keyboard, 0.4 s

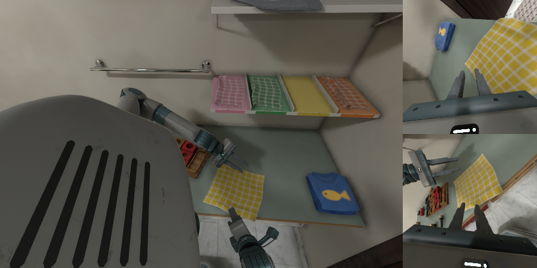R 110 744 291, -8 63 77, 48 70 -52, 29. L 180 745 519, 72 69 -6, -63 61 -48, 30. Base. Camera 834, -2 71 71, 100 3 0

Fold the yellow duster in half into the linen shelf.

R> a1 w6 k2 q2 l3 z3 L> d1 w2 k4 q10
